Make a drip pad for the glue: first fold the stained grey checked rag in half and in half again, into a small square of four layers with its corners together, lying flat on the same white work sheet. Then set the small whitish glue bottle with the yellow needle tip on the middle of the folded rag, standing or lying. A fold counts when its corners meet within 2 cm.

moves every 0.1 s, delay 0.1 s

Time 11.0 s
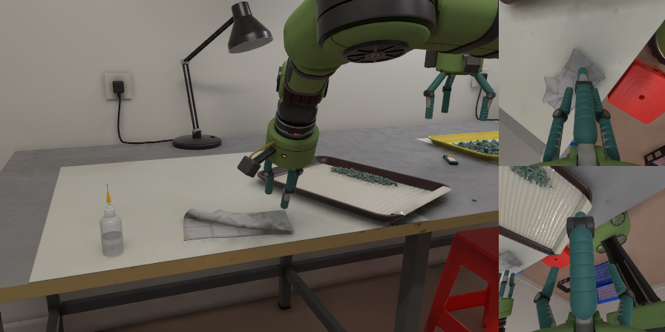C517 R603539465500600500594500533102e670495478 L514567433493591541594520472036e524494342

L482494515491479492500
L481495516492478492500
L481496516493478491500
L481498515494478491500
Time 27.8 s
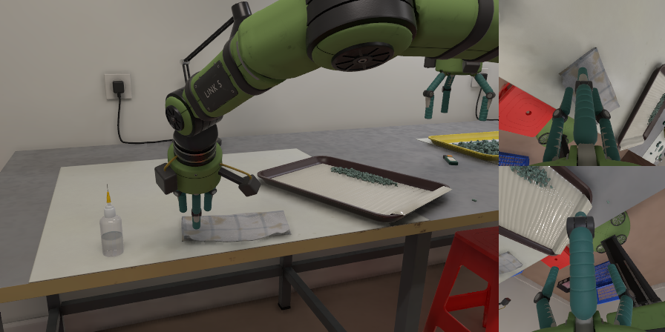C517 R602539465500600500594500533102e670495478 L476574423492587549486450586036e522496347

L490491510481513502500
L489495512482515503500
L489498512483516503500
L489499512484517503500
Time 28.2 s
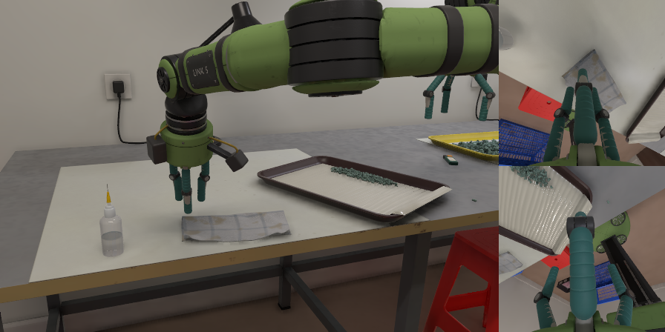C517 R602539465500600500594500533102e670495478 L473569426496596528501472596032e519503355

L489502512484517502500e497522551
L489504512484518501500e500515554
L489507512485519500500
L490507511486519499500
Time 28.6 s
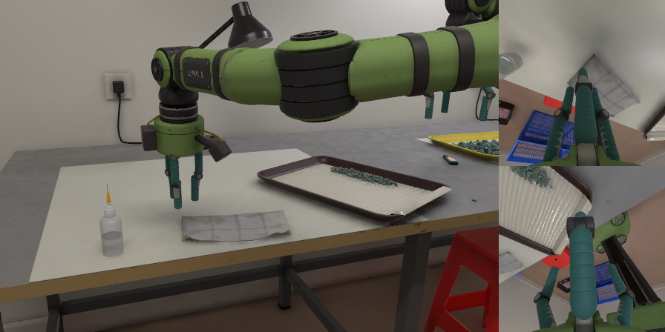C517 R602539465500600500594500533102e670495478 L469569430498599511521490597032e518512371

L494505507490514499500
L497503504
hold
hold
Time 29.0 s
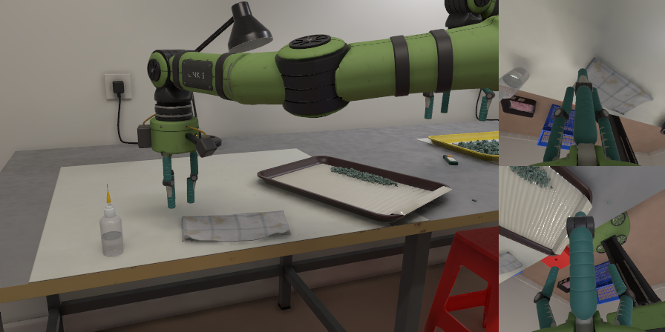C517 R603539465500600500594500533102e670495478 L467571432500600500535500594032e520513386

hold
hold
L501512500500500499500
L502523500501499497500
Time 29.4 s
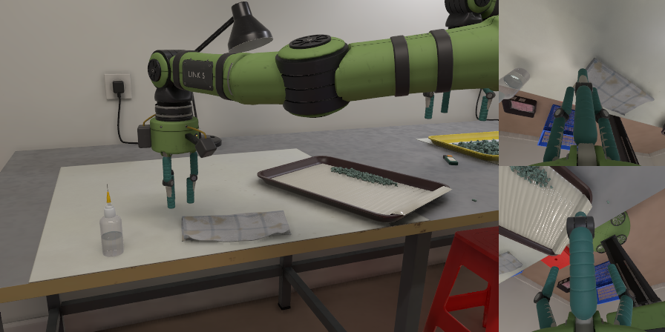C517 R603539465500600500594500533102e670495478 L467571432500600500535500594032e520513387

L502531500
L501530501
L501524501500500499500
L500518500
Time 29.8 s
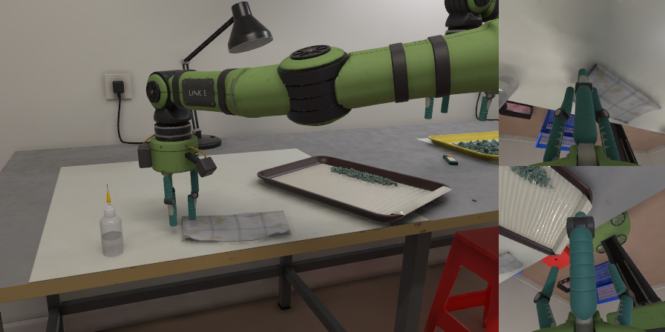C517 R602539465500600500594500533102e670495478 L467580432503600501534498594032e521516389

L500511500
hold
hold
hold
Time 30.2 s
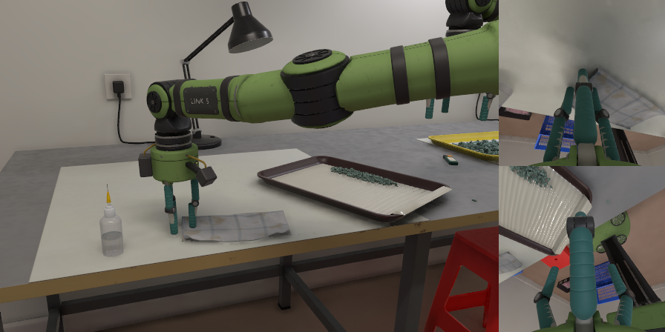C517 R603539465500600500594500533102e670495478 L467583432503600501534498594032e522517392

L500503500500500500468
hold
hold
hold
